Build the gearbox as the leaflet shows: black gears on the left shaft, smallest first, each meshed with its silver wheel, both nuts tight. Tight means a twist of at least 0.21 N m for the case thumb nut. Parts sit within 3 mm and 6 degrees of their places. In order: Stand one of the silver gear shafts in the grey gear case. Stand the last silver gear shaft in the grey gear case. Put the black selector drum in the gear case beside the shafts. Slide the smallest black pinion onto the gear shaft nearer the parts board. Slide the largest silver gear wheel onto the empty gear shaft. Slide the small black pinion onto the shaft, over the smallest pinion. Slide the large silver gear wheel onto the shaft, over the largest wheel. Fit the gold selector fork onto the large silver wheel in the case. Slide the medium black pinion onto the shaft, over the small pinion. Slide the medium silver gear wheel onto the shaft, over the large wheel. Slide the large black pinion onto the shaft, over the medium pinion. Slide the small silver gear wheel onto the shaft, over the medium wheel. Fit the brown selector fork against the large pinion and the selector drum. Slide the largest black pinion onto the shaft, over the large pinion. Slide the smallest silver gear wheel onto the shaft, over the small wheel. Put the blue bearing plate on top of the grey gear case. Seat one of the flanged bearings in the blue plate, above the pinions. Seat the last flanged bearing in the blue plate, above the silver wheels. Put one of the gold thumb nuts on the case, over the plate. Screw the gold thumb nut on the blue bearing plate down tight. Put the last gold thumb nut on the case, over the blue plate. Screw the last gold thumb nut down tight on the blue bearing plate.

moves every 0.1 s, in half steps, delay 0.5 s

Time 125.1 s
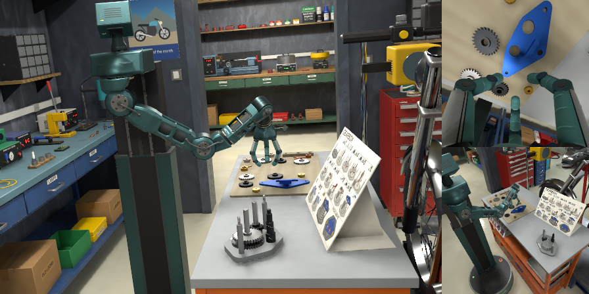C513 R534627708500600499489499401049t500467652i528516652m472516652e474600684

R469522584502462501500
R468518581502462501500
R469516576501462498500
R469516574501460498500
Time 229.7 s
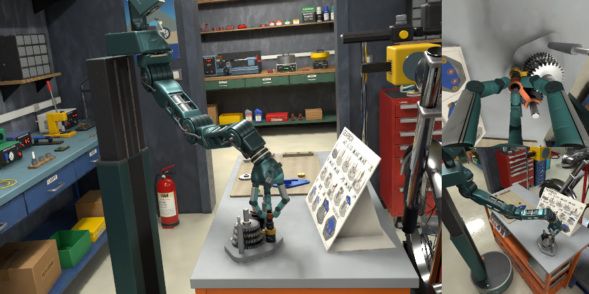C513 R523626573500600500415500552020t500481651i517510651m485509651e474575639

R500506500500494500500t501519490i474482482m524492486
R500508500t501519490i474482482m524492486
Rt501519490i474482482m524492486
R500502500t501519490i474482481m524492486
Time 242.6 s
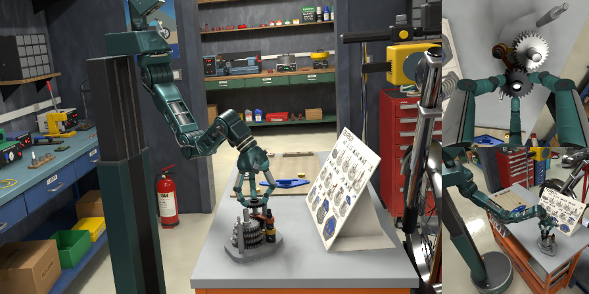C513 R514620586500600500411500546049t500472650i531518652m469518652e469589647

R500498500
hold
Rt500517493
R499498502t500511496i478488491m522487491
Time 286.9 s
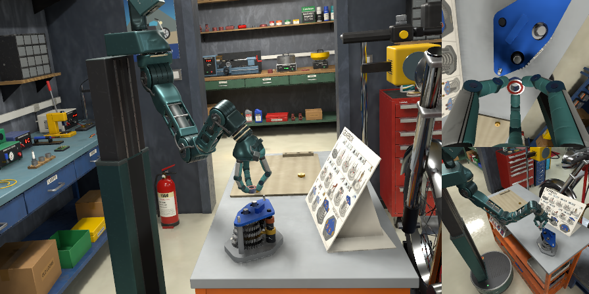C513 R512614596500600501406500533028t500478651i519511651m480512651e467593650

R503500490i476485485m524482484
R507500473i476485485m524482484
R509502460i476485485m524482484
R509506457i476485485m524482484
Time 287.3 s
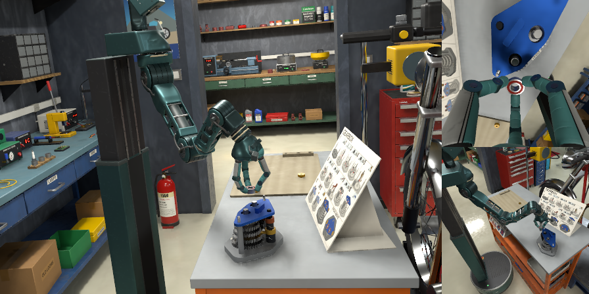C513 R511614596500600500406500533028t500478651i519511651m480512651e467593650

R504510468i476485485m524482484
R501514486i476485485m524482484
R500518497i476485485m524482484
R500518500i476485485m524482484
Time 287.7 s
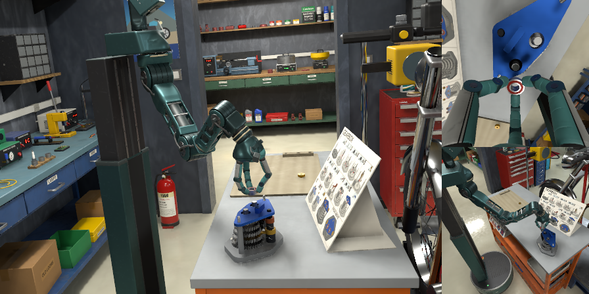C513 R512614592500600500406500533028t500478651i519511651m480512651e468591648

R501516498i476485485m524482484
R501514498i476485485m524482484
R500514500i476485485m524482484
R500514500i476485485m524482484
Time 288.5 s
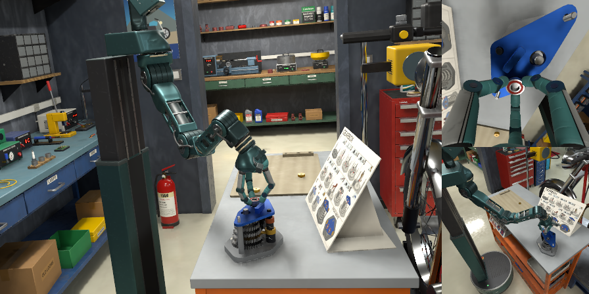C513 R513620586500600500406500533028t500478651i519511651m480512651e468588645

Ri477485485m524481484
Rt500511495i488492494m513490493
Rt500501500i499500500m501500500
Rt500499500i501500500m499500500
R500502500t500499500i501501500m499501500
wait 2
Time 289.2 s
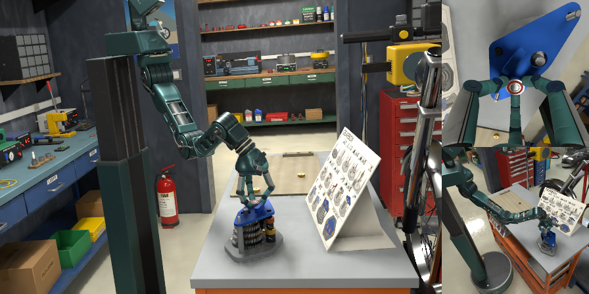C513 R513621586500600500406500533029t500477651i519511651m480512651e467589646

hold
R500492500t500500499
R499482502
R500476500
R500482500t500499501i502501500m499500500
R502490501t500498502i503502501m499501501
Rt500498501
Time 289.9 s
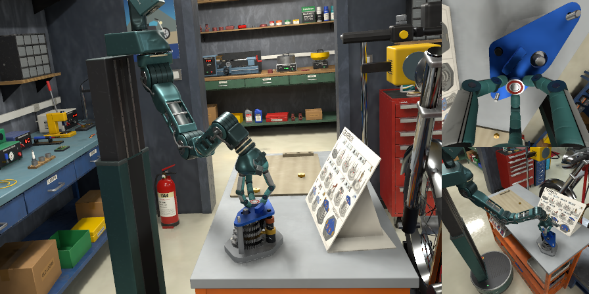C513 R513621586500600500406500533033t500475652i521512651m478513651e467589646

Rm499501501
R500500500t500502500i498499500m502499500
Rt500508500i493496500m507496500
Rt500511500i490494500m510494500
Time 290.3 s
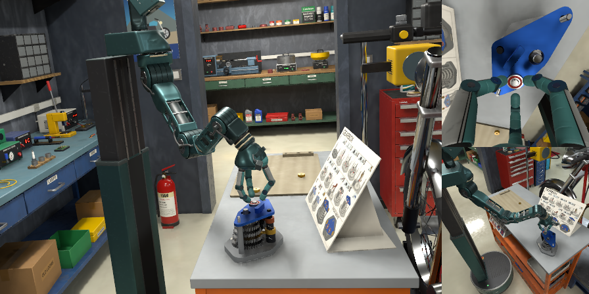C513 R513617586500600500406500534034t500475651i521512652m478513651e468588645

Rt500502499i497498499m503498499
Rt500509496i487493494m513493494
Rt500504500i497498500m504498500
Rt500505498i493496497m507496497
Rt500511495i485492491m515492491
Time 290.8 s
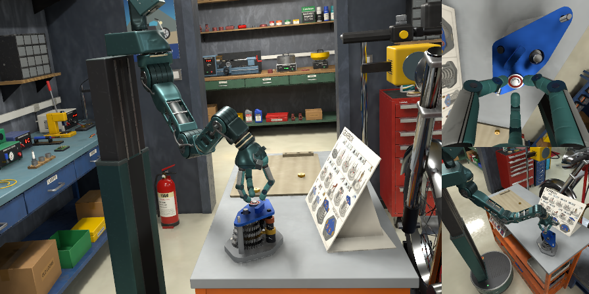C513 R513617586500600500406500533028t500478652i520511652m480511653e468588645

Rt500498502i503502502m497501502
Rt500502500i496498499m504498499
Rt500495503i505503504m494503504
Rt500502499i497498499m503498499
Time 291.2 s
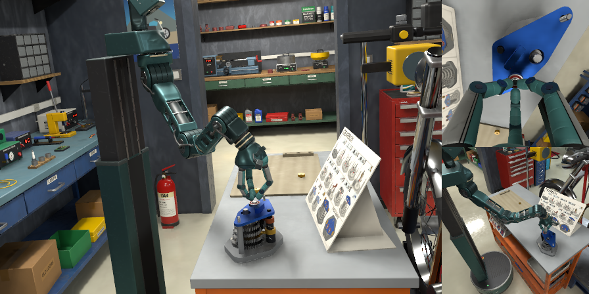C513 R513617586500600500406500533009t500486651i511506650m489506651e468588645

Rt500497502i505503503m495503503
R500504500i504502502
R500510500
R500512500
R500508500t500497500i503502500m497502500
R500500500t500491500i508504500m492504500
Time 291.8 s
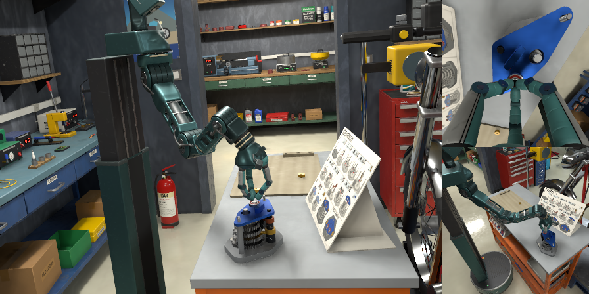C513 R513617586500600500406500533005t500488651i509505651m491505651e468588645

R499492502t500486500i512507500m487508500
Rt500488500i511506500
hold
hold
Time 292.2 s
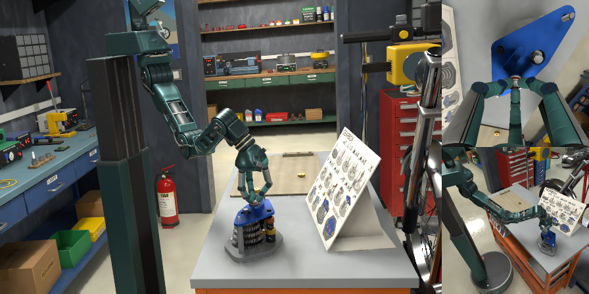C513 R513619586500600500406500533011t500486652i512507652m488507653e468588645

hold
hold
R500484503
R501470508
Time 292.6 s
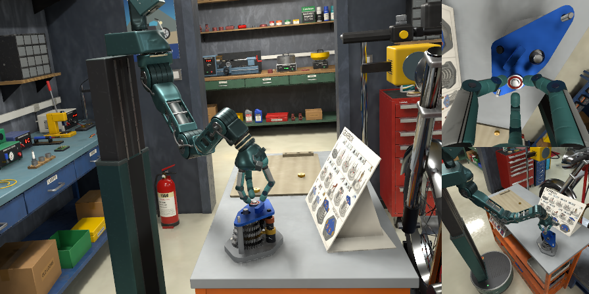C513 R513618587500600500406500533036t500473652i522513652m477513652e468588645

R506470529500494500500
R511482553502490501500
R516494581502484501500
R520500599500480500500
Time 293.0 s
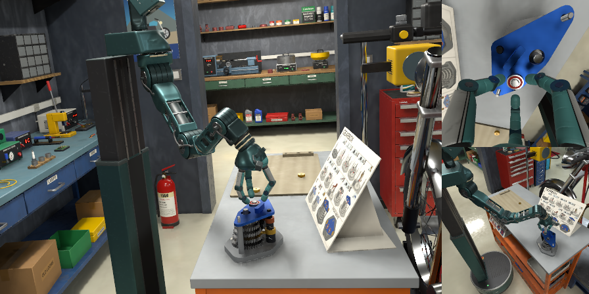C513 R513618587500600500406500533042t500471652i525515652m474515652e468588645

R520504609500480500500
R520506611502480501500t500497500i503502500m497502500
R522510610502478501500t500495500i504502500m496502500
R522512610502478501500
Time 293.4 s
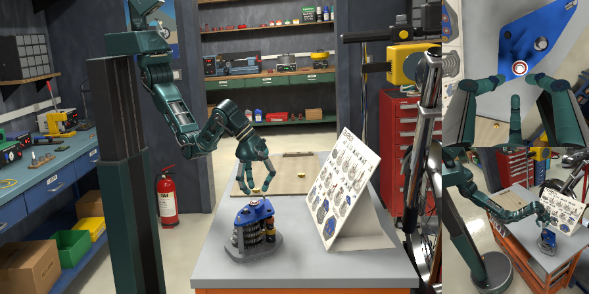C513 R515613595500600500404500529042t500471652i525515652m474515652e469589647

R517514609502478501500
R513514611502480501500
R510514611502480501500
R509516610503478500500
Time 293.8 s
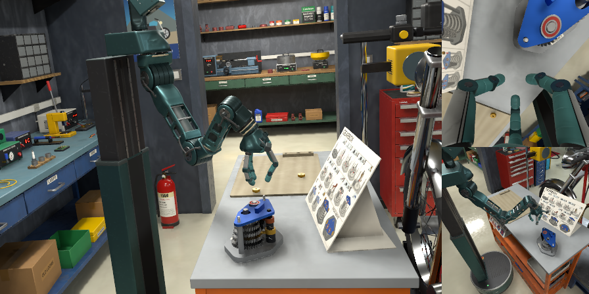C513 R519614618500600500401500513045t500469652i527516652m473516652e470598658

R508516607503478500500
R508516607502478501500
R508514607502480501500
R510514609502480501500
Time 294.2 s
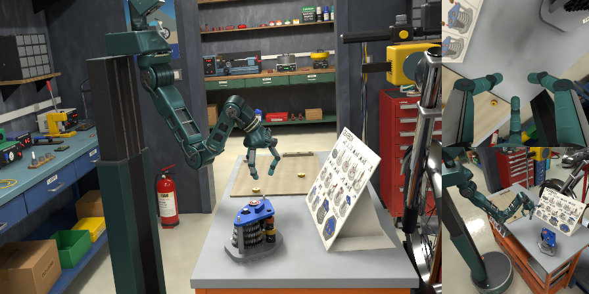C513 R523616642500600499400500498051t500466652i529517652m471517652e471605671

R509514610501478498500
R506516611501478498500
R504518610502478501500
R506518608502478501500
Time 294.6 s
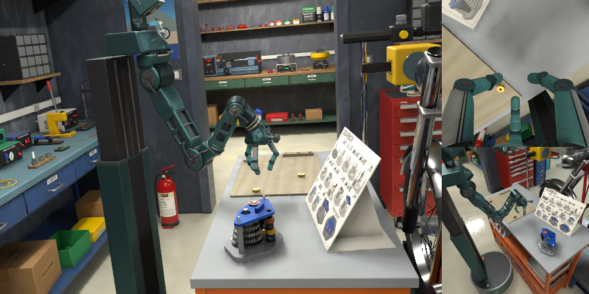C513 R525620665499600500402499481051t500466652i529517652m471517652e469610683

R503516608503480500500
R497514609501480498500
R499514610501478498500
R499516610502478501500
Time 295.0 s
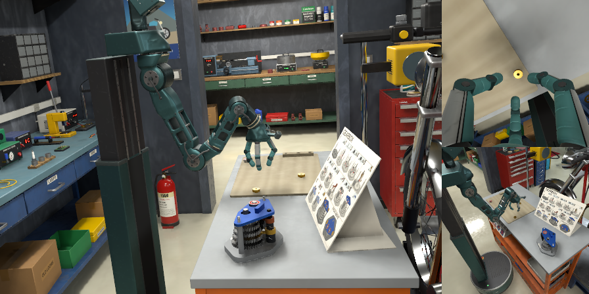C513 R526623689500600499406499466051t500466652i529517652m471517652e466613694

R497518609502478501500
R494518610501478498500
R492516610501478498500
R489516611503478500500
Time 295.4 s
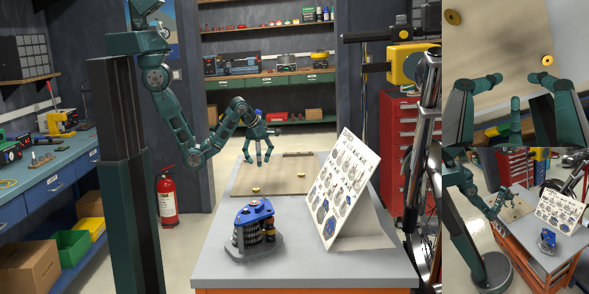C513 R527627713500600499413499451051t500466652i529517652m471517652e464615703

R487514609503478500500
R487514609503478500500
R489514611503480500500
R487516609502480501500
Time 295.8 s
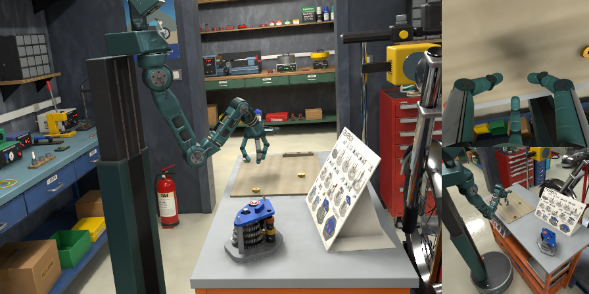C513 R526631737500600499422499437051t500466652i529517652m471517652e463615711

R487516607500478500500
R486516604501478498500
R486516594503480500500
R489514583503484500500
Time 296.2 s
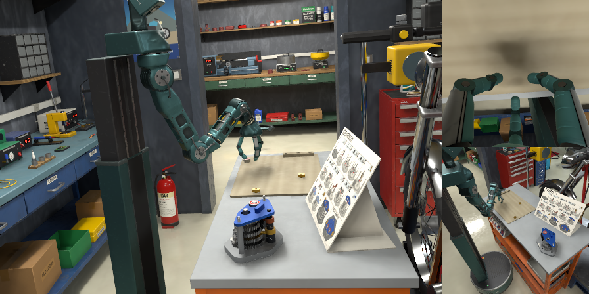C513 R523634761500600499433499425051t500466652i529517652m471517652e464613719

R491510563503488500500
R495506541503492500500
R497502518
R499500504
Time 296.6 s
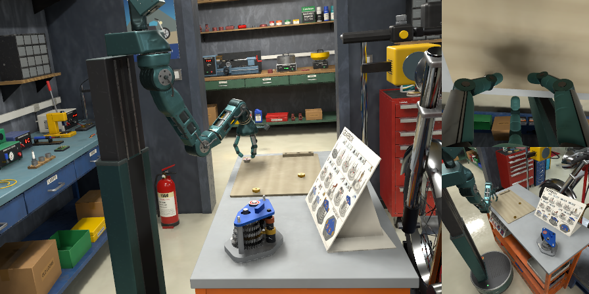C513 R520637784500600499446499416051t500466652i529517652m471517652e466610730

R498500499500500500500
hold
R500502500
R502514501500502500500
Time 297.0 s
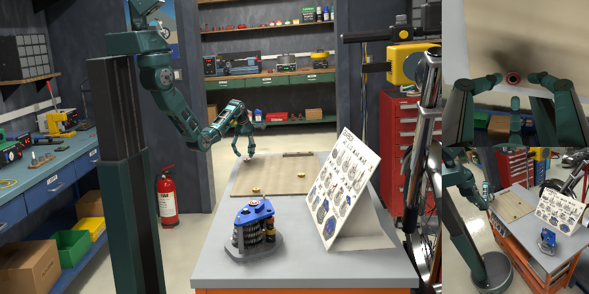C513 R518640796500600500453500412051t500466652i529517652m471517652e468606736

R500526500
R499528502500502500500
R499526502
R500514500
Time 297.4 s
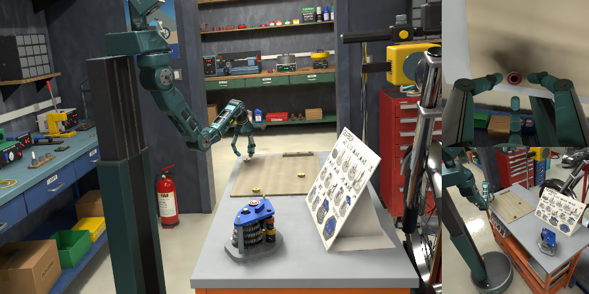C513 R518640796500600500453500412051t500466652i529517652m471517652e468606737

hold
R500500500
Rt500502500i498499500m502499500
Rt500507500i493496500m507496500
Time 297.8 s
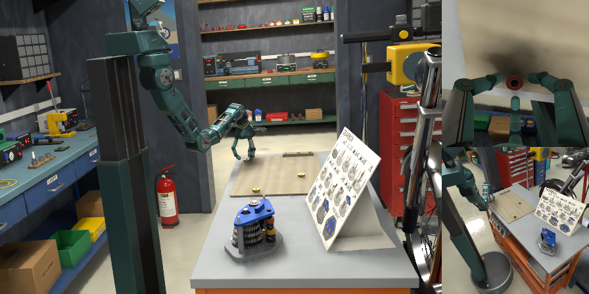C513 R518645797499600500452499412051t500466652i529517652m471517652e467607736

Rt500511500i490494500m510494500
Rt500511500i490494500m510494500
Rt500501500i497498499m503498499
Rt500507497i490494495m510494495
Rt500515493i481489489m519489489
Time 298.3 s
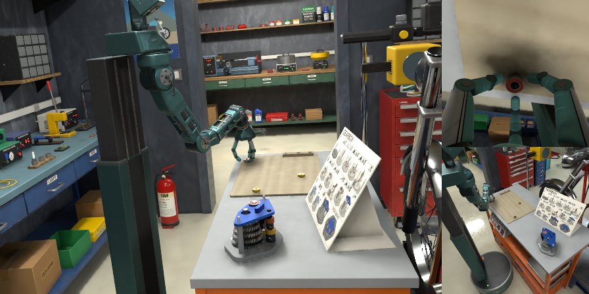C513 R518646797499600500452499412049t500467652i528516652m472516652e466607736

Rt500520491i476486486m523487486
R500496500t500516492i480488488m519489489
R500480500t500514493i482489490m516491491
R502464501
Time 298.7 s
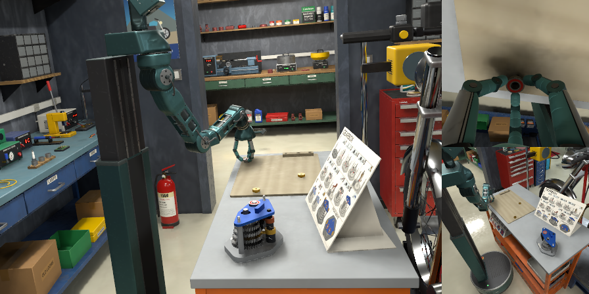C513 R518646797499600500452499412032t500475652i521512653m480512652e466607736

R502460501
R500466500t500515493i481488489m517490490
R500480500t500518492i478487487m520488488
Rt500520490i476485485m523487486
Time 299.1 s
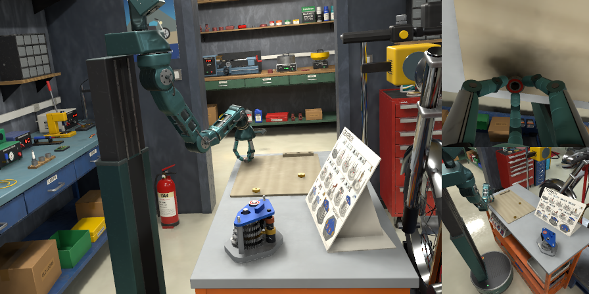C513 R518645797499600500452499412028t500476651i520511651m482511651e466607736

Rt500521490i475484484m524486485
Ri475484484
R501498496i475484484
R500496476500502500500
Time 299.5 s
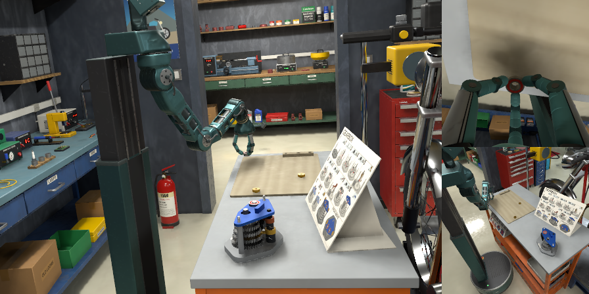C513 R518638797500600500452500412028t500476651i520511651m482511651e468606737

R503494452500506500500t500519491i474485484m524486485
R503492425500510500500t500508497i486492492m514492492
R502488405500514500500
R500488394500516500500t500491507i508505508m492505508
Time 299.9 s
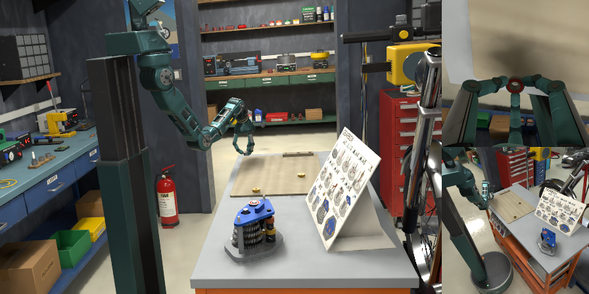C513 R518638797499600500452499412028t500477651i520511651m482511651e468606738

R497488392500518500500t500494506i506504507m494504507
R496488393499520502500t500497504i504503505m496503505
R496488393499522502500t500502502i499499502m501499502
R499486393497524500500t500504501i496498501m503498501
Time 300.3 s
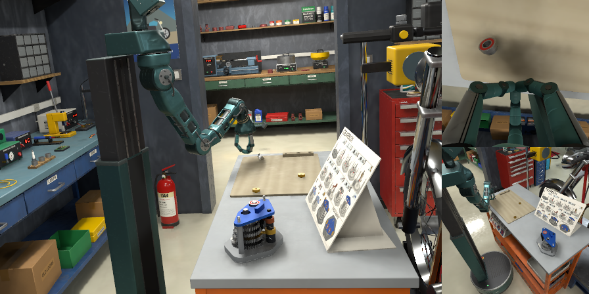C513 R519636785500600500447500415000t500492646i506503645m494503645e467609732

R500482391497526500500t500505500i496497500m504498500
R499482393499526502500t500506500i495497500m505497500
R498484394499526502500t500505500i495497500m505497500
R496486393497528500500t500507497i490495495m509495495
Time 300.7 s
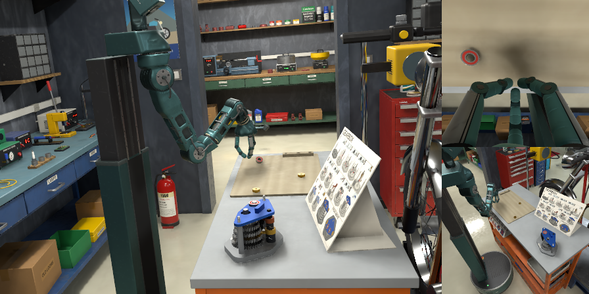C513 R518633762500600501436501423010t500486652i511507652m489506652e462614721

R496486393497530500500t500517490i478487485m521488485
R497486392497530500500t500524484i470483475m530483475
R500486394499532502500t500525484i470482474m530483475
R500486394499532502500
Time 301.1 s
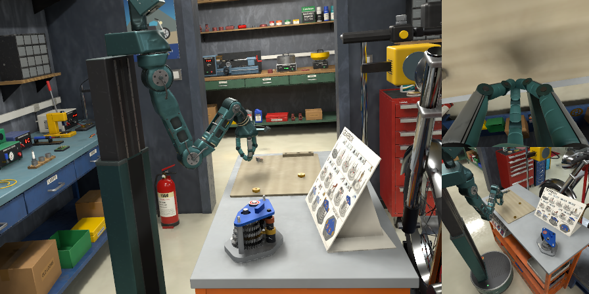C513 R518630739500600501423501437001t500492653i508504654m493504653e458616712

R500488394497532500500
R500490394497534500500
R499492393497534500500
R500492391497532500500
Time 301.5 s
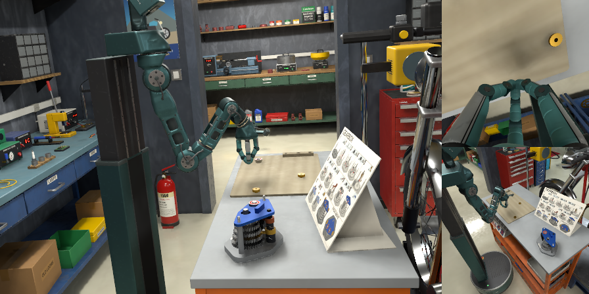C513 R517626716500600501411500455000t500494652i506503653m494503653e456617705

R498490390500532500500
R495486388500532500500
R492486388497532500500
R491484390497532500500
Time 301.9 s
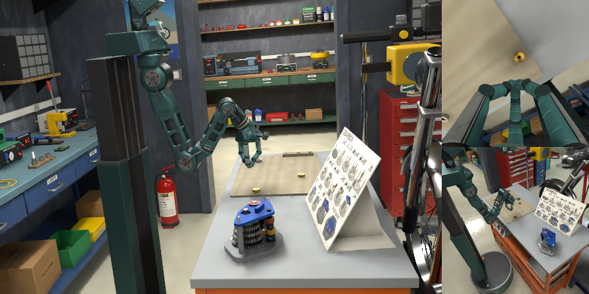C513 R517624693500600501402500479000t500494652i506503653m494503653e457617699

R491482390497530500500
R489482393497530500500
R489480396498530499500
R489480396500528500500
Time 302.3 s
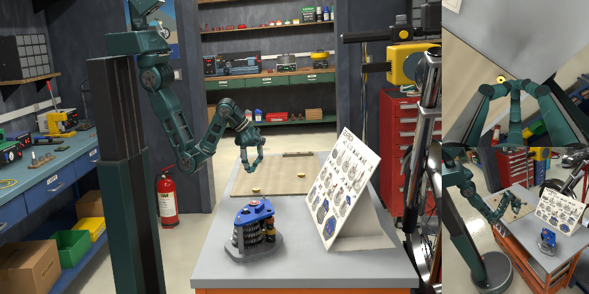C513 R516622669500600501400500502000t500494652i506503653m494503653e460615691

R489480396499528502500
R490480394497528500500
R493480394497528500500
R493484394498528499500
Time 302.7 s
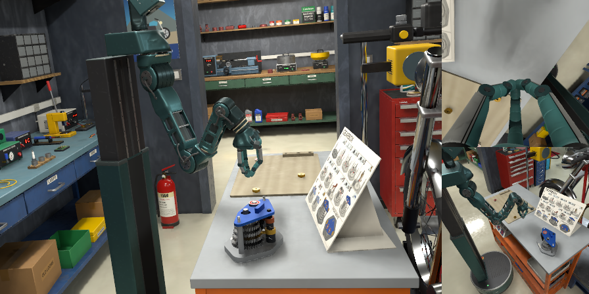C513 R513618646500600501403500525000t500494652i506503653m494503653e464611680

R493488394498528499500
R493492394497528500500
R494496396497526500500
R495504405498524499500
